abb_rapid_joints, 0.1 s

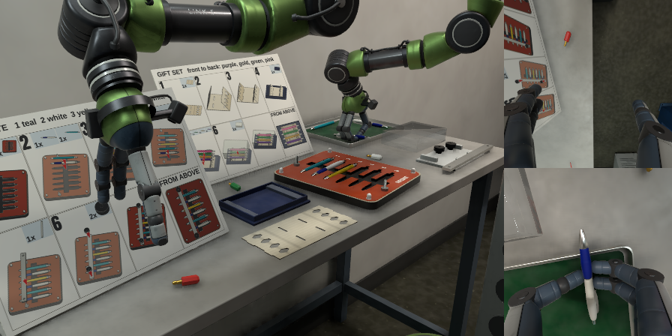R joints -23 11 68 -29 -102 -65, 449 -105 7, -12 7 -99, 10 99 5, 7, tips 0 -12 129, 12 12 131, -12 12 130. L joints 80 38 56 -40 -95 -90, 120 828 187, 0 0 -100, -99 13 0, 126, tips 0 75 145, 12 -74 147, -12 -74 147. Torso joints 816. Base. Camera -395 1100 449, 69 -64 -34, -68 -73 -1
T_ROB_R: MoveAbsJ [-22.8,11.0,67.6,-29.4,-101.9,-64.6], vmax, fine, tool0;
T_ROB_R: g_MoveTo 6.7;
T_ROB_R: Set_thumb [0.0,-12.0,129.2];
T_ROB_R: Set_index [11.5,11.6,130.6];
T_ROB_R: Set_middle [-11.5,12.0,130.3];
T_ROB_L: MoveAbsJ [79.7,38.1,55.9,-40.1,-94.8,-90.4], vmax, fine, tool0;
T_ROB_L: g_MoveTo 126.1;
T_ROB_L: Set_thumb [0.0,75.2,145.4];
T_ROB_L: Set_index [11.5,-74.1,146.5];
T_ROB_L: Set_middle [-11.5,-74.1,146.5];
Set_torso [815.9];
Set_base [0.0,0.0,0.0];

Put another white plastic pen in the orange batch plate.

T_ROB_R: g_MoveTo 0.0;
T_ROB_R: Set_thumb [0.0,-9.5,127.5];
T_ROB_R: Set_index [11.5,9.3,128.8];
T_ROB_R: Set_middle [-11.5,9.4,129.6];
Set_base [-0.1,0.0,0.0];
